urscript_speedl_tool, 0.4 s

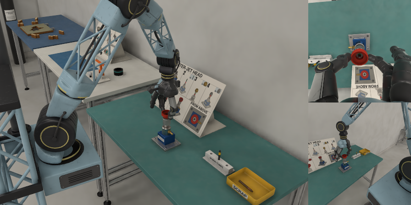R 61 753 1274, 0 100 0, -46 0 89, 44, tips 0 -35 175, 30 95 176, 0 32 177, -30 95 177. Camera 1734, 0 48 88, 100 0 0

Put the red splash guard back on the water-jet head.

speedl(in_tool([0.000, 0.000, 0.005, 0.00, 0.00, 0.00]), a=5)
rq_move(206)
set_thumb([0.000, 0.000, 0.000])
set_index([0.000, 0.000, 0.000])
set_middle([0.000, 0.000, 0.000])
set_ring([0.000, 0.000, 0.000])
